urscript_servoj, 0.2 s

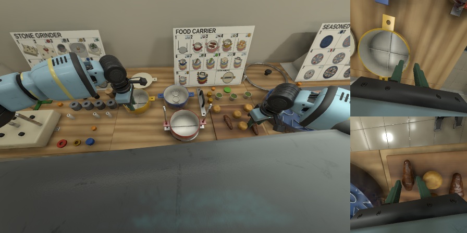R joints 62 77 -64 118 66 -81 -145, 366 -421 35, -1 -12 -99, -12 99 -12, 40. L joints 102 35 -95 96 82 -81 -30, 500 167 83, 0 0 -100, -100 4 0, 27. Torso joints 454. Base. Head -6 60. Camera 151 -7 552, 49 -5 -87, -10 -99 0
servoj([1.0885, 1.3376, -1.1124, 2.0575, 1.1503, -1.4164, -2.5276]) # right
rq_move(163) # right
servoj([1.7833, 0.6171, -1.6646, 1.6824, 1.4292, -1.4060, -0.5282]) # left
rq_move(192) # left
set_torso([0.454])
set_base([0.000, 0.000, 0.0000])
set_head([-0.1009, 1.0512])

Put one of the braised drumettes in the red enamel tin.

servoj([1.0806, 1.3345, -1.1170, 2.0502, 1.1406, -1.4040, -2.5281]) # right
set_base([0.000, 0.000, 0.0001])
set_head([-0.0990, 1.0500])
